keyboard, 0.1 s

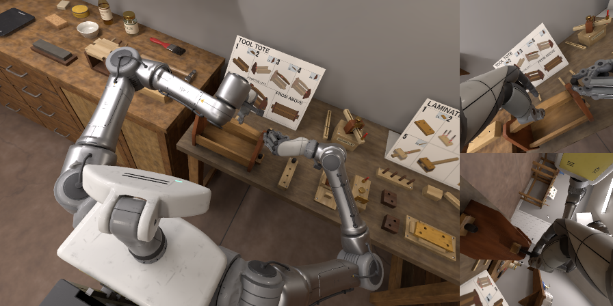R 222 739 567, -40 28 87, -91 1 -42, 5, tips 16 36 135, 17 66 135, 7 47 72, -11 45 64. L 122 690 602, 0 100 0, -44 0 -90, 18, tips 15 -27 134, 17 -75 136, 7 -47 80, -11 -44 71. Base. Camera 1815, 9 84 54, 99 -10 0

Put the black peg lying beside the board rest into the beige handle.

R> q3 x5 thumb 0 1 0 L> x1
